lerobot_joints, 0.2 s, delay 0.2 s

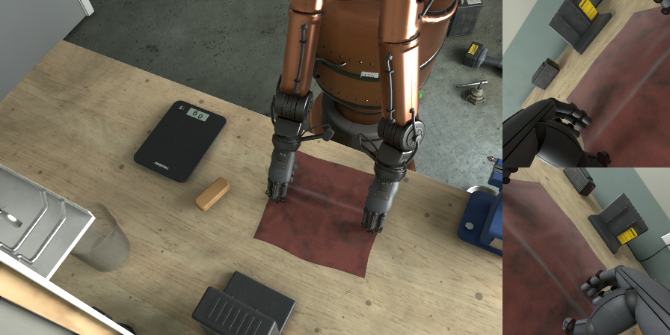R joints -31 75 -27 89 17 -10 0, 577 4 17, -1 0 -100, 99 11 -1, 43, tips 13 15 104, 17 70 105, 3 72 105, -10 67 103. L joints -19 68 -40 102 -22 -22 37, 554 207 16, -1 1 -100, -99 -11 1, 44, tips 13 -14 104, 18 -69 105, 3 -72 105, -10 -67 102. Torso joints 266. Camera 1027 291 999, -40 -34 -85, -48 87 -12
{"right_j1.pos": -31.4, "right_j2.pos": 75.0, "right_j3.pos": -27.2, "right_j4.pos": 89.0, "right_j5.pos": 16.5, "right_j6.pos": -10.0, "right_j7.pos": 0.5, "right_grip.pos": 54, "right_thumb_x.pos": 12.8, "right_thumb_y.pos": 14.8, "right_thumb_z.pos": 104.2, "right_index_x.pos": 17.4, "right_index_y.pos": 69.7, "right_index_z.pos": 105.0, "right_middle_x.pos": 3.4, "right_middle_y.pos": 71.8, "right_middle_z.pos": 105.1, "right_ring_x.pos": -10.5, "right_ring_y.pos": 66.9, "right_ring_z.pos": 102.5, "left_j1.pos": -19.2, "left_j2.pos": 68.3, "left_j3.pos": -40.0, "left_j4.pos": 102.1, "left_j5.pos": -22.3, "left_j6.pos": -22.2, "left_j7.pos": 36.8, "left_grip.pos": 54, "left_thumb_x.pos": 13.0, "left_thumb_y.pos": -13.6, "left_thumb_z.pos": 104.2, "left_index_x.pos": 17.5, "left_index_y.pos": -68.7, "left_index_z.pos": 105.2, "left_middle_x.pos": 3.4, "left_middle_y.pos": -71.5, "left_middle_z.pos": 105.2, "left_ring_x.pos": -10.5, "left_ring_y.pos": -66.8, "left_ring_z.pos": 102.4, "t1.pos": 265.8}

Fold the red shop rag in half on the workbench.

{"right_j1.pos": -31.5, "right_j2.pos": 74.7, "right_j3.pos": -27.4, "right_j4.pos": 88.5, "right_j5.pos": 16.6, "right_j6.pos": -9.1, "right_j7.pos": 0.4, "right_grip.pos": 57, "right_thumb_x.pos": 12.8, "right_thumb_y.pos": 9.8, "right_thumb_z.pos": 104.2, "right_index_x.pos": 17.4, "right_index_y.pos": 68.7, "right_index_z.pos": 105.0, "right_middle_x.pos": 3.4, "right_middle_y.pos": 68.8, "right_middle_z.pos": 105.1, "right_ring_x.pos": -10.5, "right_ring_y.pos": 68.9, "right_ring_z.pos": 102.5, "left_j1.pos": -19.1, "left_j2.pos": 67.5, "left_j3.pos": -39.8, "left_j4.pos": 101.9, "left_j5.pos": -22.8, "left_j6.pos": -21.4, "left_j7.pos": 36.8, "left_grip.pos": 57, "left_thumb_x.pos": 13.0, "left_thumb_y.pos": -9.6, "left_thumb_z.pos": 104.2, "left_index_x.pos": 17.5, "left_index_y.pos": -68.7, "left_index_z.pos": 106.2, "left_middle_x.pos": 3.4, "left_middle_y.pos": -68.5, "left_middle_z.pos": 105.2, "left_ring_x.pos": -10.5, "left_ring_y.pos": -68.8, "left_ring_z.pos": 102.4, "t1.pos": 265.9}
